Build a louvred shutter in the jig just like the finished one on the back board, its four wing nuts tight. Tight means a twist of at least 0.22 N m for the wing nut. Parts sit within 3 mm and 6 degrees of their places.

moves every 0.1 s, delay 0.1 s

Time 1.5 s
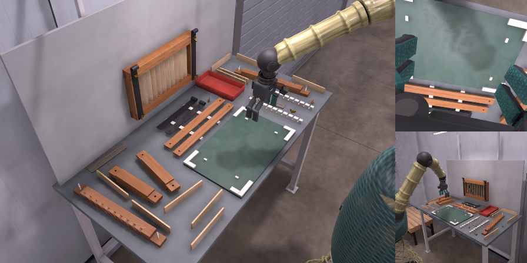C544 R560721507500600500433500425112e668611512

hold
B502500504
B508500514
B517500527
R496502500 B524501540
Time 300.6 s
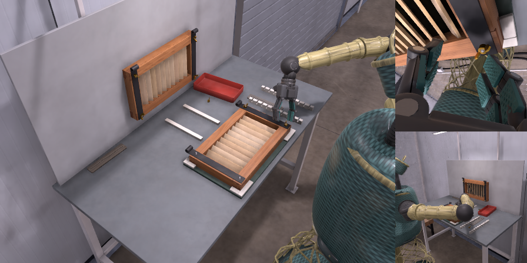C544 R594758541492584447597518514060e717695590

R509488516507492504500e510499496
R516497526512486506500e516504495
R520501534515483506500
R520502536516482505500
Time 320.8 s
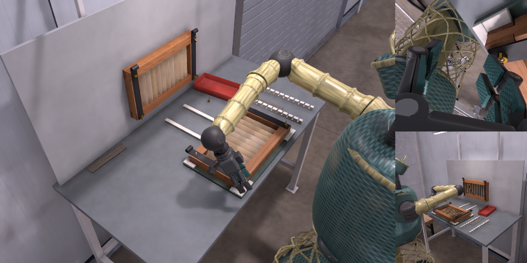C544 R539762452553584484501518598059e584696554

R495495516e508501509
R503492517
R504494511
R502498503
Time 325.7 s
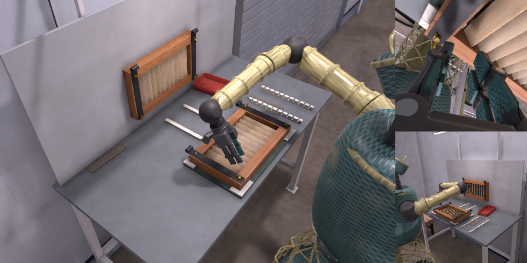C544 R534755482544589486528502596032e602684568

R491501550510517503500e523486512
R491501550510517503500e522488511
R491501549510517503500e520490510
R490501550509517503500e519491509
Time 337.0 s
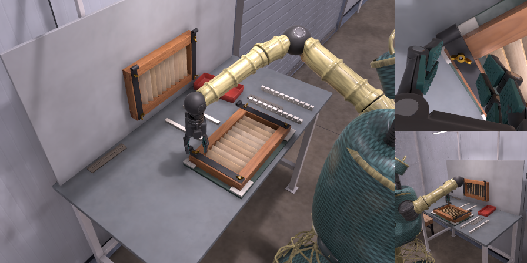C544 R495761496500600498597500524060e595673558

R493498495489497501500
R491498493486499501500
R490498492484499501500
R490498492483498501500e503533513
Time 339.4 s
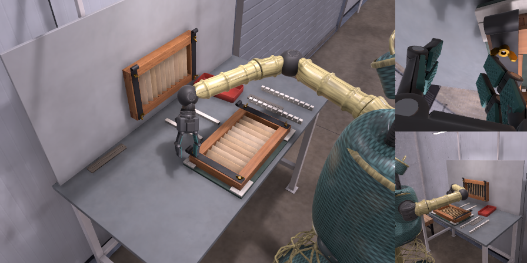C544 R485761489499584445595518526061e596705568

R499500518
R507498518
R514495511
R518492501
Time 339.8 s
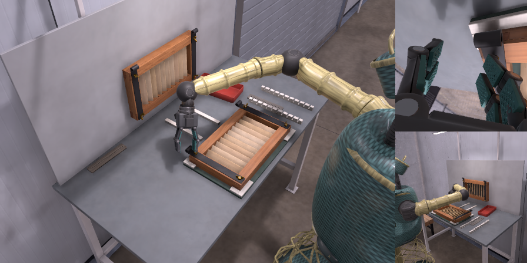C544 R487760495498584445595518525059e600704571

R515498492e508500506
R509507485
R500509483
R492502485
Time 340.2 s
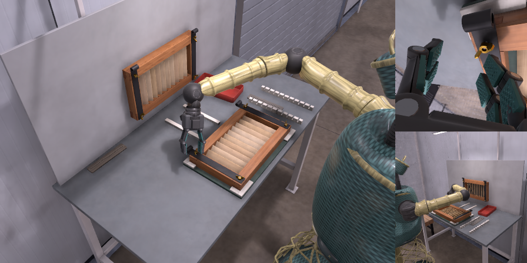C544 R491761490498584445595518525060e602704572

R486500491
R482500499
R484500508
R490501514500500500500e497504498
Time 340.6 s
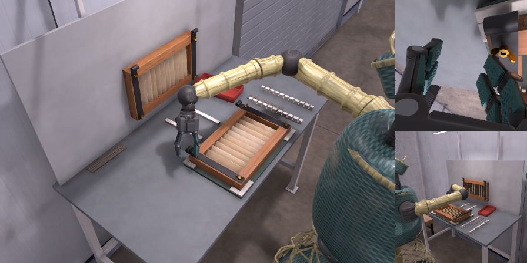C544 R485761489499584445595518526061e596704568

R499499518e506505505
R507498519
R514495511
R518492501
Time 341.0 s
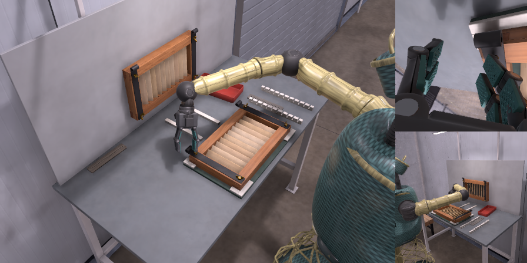C544 R487760495499584445595518525060e600704571

R512494498
R504498499
hold
hold
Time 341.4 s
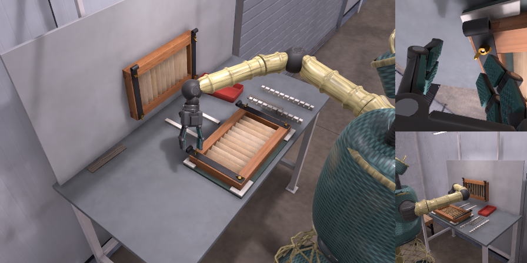C544 R490759495499584445595518526060e603703572

R504505492
R505510485
R499507483
R491502485e489504492
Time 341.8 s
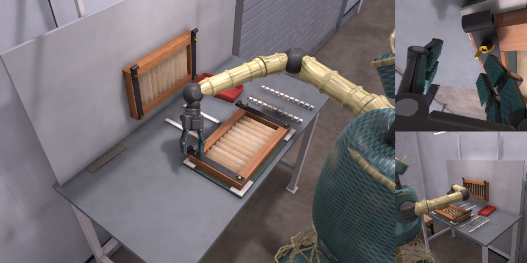C544 R491761490499584445595518525060e601704571

R486500491
R483500500
R484500509
R491501515
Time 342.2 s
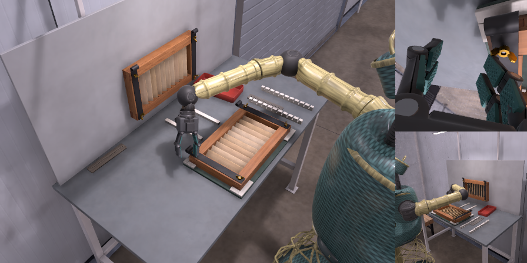C544 R485761489499584445595517526061e596705568

R500500518
R507498518
R515495510e514499511
R518493500
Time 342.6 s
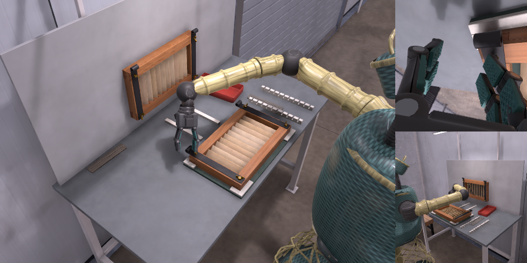C544 R487760495499584445595518525059e600704571

R515499492
R508507485
R499507483
R491503485
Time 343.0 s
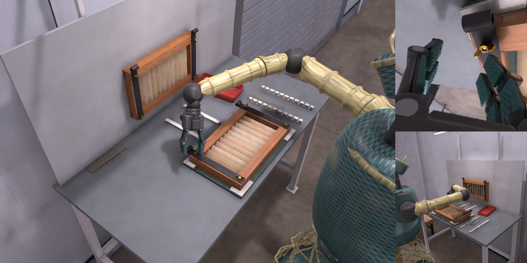C544 R491761490499584445595518525060e601704571

R486500492
R483500500e488506491
R485500509
R490500515
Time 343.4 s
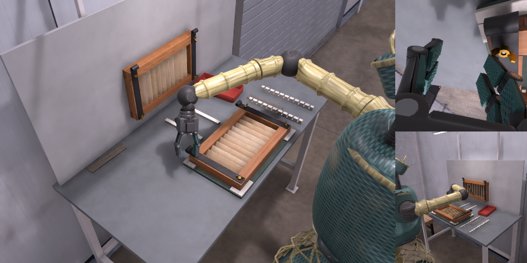C544 R485761489499584445595517526061e596705568

R499499518
R507498518
R515495510
R519493500
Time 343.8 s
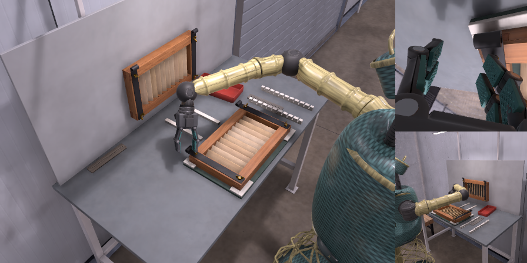C544 R487760495499584445595518525060e600704571

R515499491e508500506
R508507485
R499508483
R491502485
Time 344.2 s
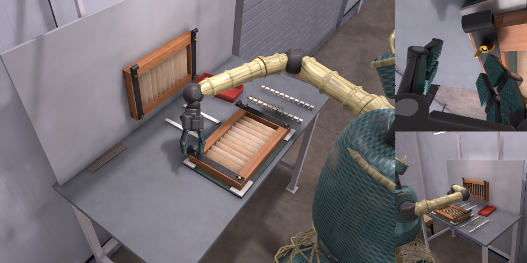C544 R491762490499584445595518525060e601704572

R486499492
R483500500
R484501509
R490501515e498506499
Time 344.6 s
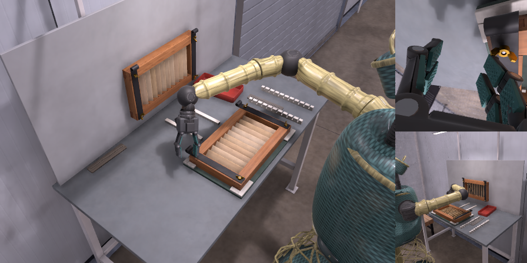C544 R485762489499584445595517526061e596704567

R500499518
R508498518
R515494510
R518493500
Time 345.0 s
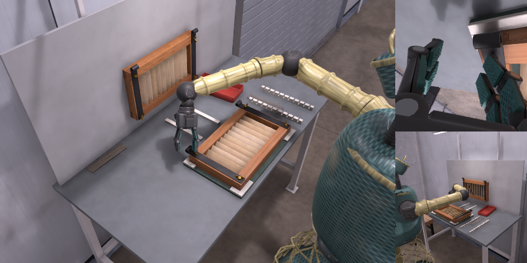C544 R487760495499584445595518525060e600704571

R515499491
R509507484
R499507483e494506496
R491503486
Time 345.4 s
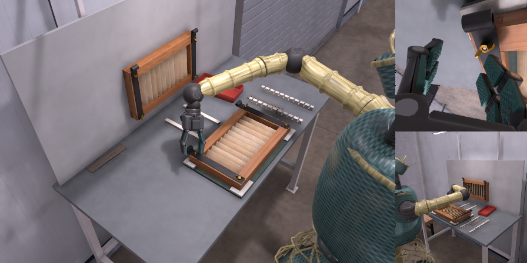C544 R491762490499584445595518525060e601704572

R485501492
R483499500
R485500508
R491501514
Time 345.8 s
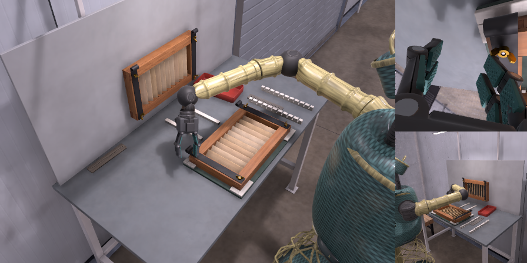C544 R485761489499584445595518526061e596705568

R500500518
R507498518
R514495510e515498511
R518493500e514497510
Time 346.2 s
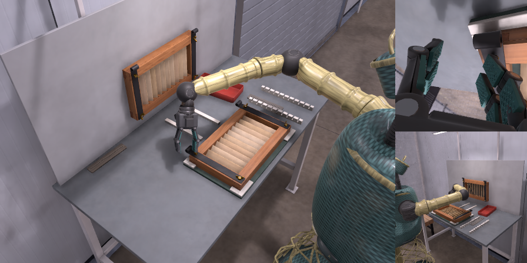C544 R487761495499584445595518525059e600704571

R515499492e508500506
R509507485
R499507483
R491502485
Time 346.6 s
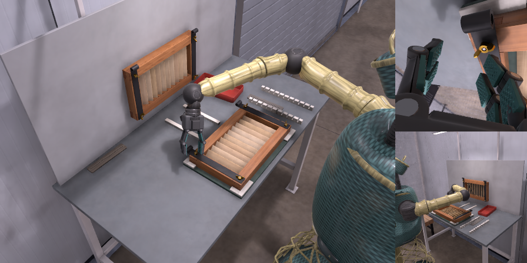C544 R491762490499584445595518525060e601704572

R485500491
R483500500
R485500509
R491501515e498505499
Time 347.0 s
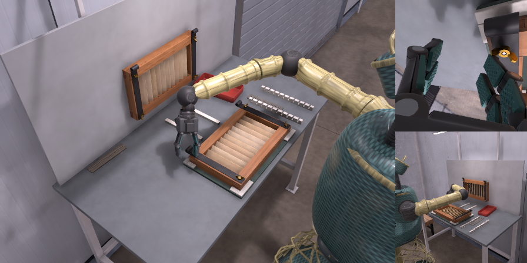C544 R485762489499584445595517526061e596704568

R500500518e506504505
R507498518e513501510
R514495511
R518492502
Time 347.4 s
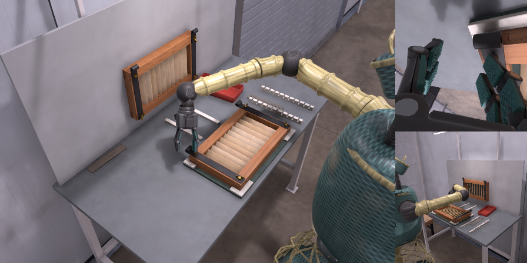C544 R487761495499584445595518525060e600705571

R512494498
hold
R500500500
hold
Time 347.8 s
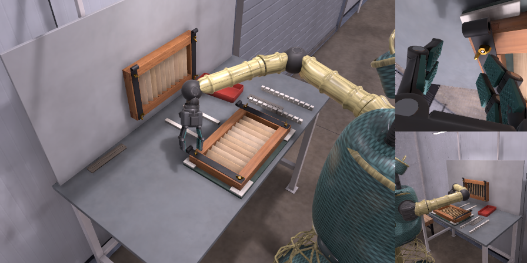C544 R490759495499584445595518526060e603704572

hold
hold
R503506492
R505510485
